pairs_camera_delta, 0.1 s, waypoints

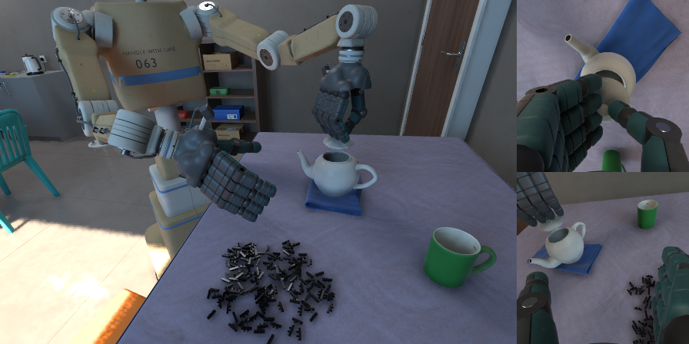R -11 -1 613, 90 29 32, 5 67 -74, 156, tips 0 -96 181, 43 94 184, 14 94 184, -14 94 184, -43 94 184. L 231 -122 758, -1 89 46, 93 -15 33, 7, tips 0 21 180, 43 -12 183, 14 -12 183, -14 -12 183, -43 -12 183. Camera 490, -7 -87 -49

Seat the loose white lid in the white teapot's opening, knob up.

R: position x=-1 y=-1 z=+0 thumb thumb_x=+0 thumb_y=+0 thumb_z=+0 index index_x=+0 index_y=-1 index_z=+0 middle middle_x=+0 middle_y=-1 middle_z=+0 ring ring_x=+0 ring_y=+0 ring_z=+0 little little_x=+0 little_y=-1 little_z=+0 | L: position x=-1 y=+22 z=+17 rotation rx=-0.3 ry=+0.1 rz=+0.1 grip=-7 thumb thumb_x=+0 thumb_y=-20 thumb_z=-9 index index_x=+0 index_y=+8 index_z=-3 middle middle_x=+0 middle_y=+8 middle_z=-3 ring ring_x=+0 ring_y=+8 ring_z=-3 little little_x=+0 little_y=+8 little_z=-3
